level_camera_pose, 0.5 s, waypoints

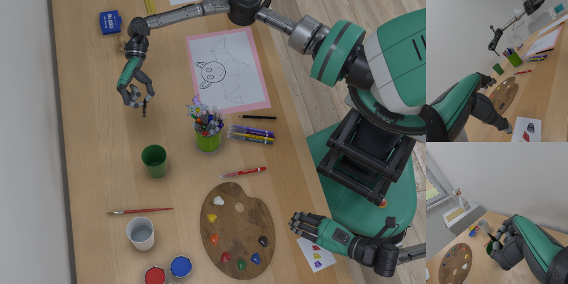R -193 1269 794, 52 52 -68, -79 -2 -62, 0, tips 18 36 107, 19 54 108, 6 44 65, -10 42 58, -22 41 53. L 261 1386 474, -42 87 27, 73 50 -47, 96, tips 15 12 123, 21 -106 124, 4 -106 125, -13 -107 122, -28 -104 102. Camera 1496, 0 88 47, 100 0 0
R452817448552552432421498438000t500500500i500500500m500500500r500500500l500500500 L565847368458587527573550453096t500500500i500500500m500500500r500500500l500500500

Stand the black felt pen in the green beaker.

R454817432545535418412499452000t501507497i501493496m500501497r499501498l500501498
